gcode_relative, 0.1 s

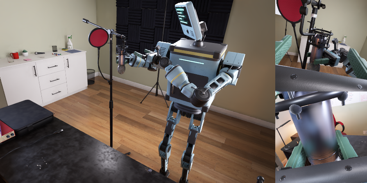R 208 -511 464, 87 49 4, 49 -87 0, 52. L 222 -328 578, -9 -98 18, -100 9 1, 110. Camera 1320 334 855, -78 -47 -41, -54 84 6

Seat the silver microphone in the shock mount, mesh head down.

T1 G91 G1 X-0.6 Y0.8 Z2.5 A-0.1 B-0.2 C3.6 S41.8
